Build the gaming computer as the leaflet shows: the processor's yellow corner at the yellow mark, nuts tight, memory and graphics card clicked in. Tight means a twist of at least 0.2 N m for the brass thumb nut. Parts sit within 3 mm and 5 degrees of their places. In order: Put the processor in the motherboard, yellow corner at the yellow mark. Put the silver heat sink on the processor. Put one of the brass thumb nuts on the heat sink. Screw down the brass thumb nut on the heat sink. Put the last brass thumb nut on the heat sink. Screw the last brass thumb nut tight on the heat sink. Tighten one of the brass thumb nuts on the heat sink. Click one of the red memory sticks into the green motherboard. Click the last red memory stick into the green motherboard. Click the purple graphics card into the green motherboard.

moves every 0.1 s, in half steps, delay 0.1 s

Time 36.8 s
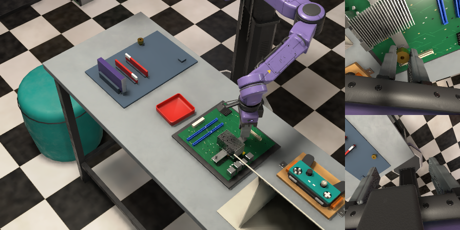C550 R438757656500600500473500596094e497696716 L561819494500600500495500600024e613755559

L500516500
L500516500
L500516500
L498512501500508500500
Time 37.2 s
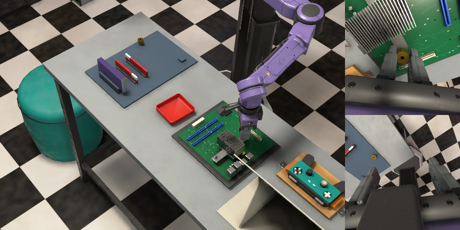C550 R438757656500600500473500596094e497696716 L561822494500600500495500600024e613755559

L501508502500546500500
L500504500498590501500
L501504502500622500500
L501504502500632500500e501522502
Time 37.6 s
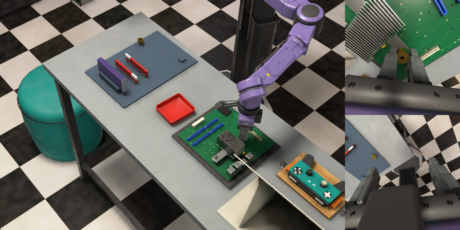C550 R438757656500600500473500596094e497696716 L561823494500600500529500596023e612756559

L501504502500634500500
L500504500500634500500
L500504500500634500500
L500504500500634500500e499522503
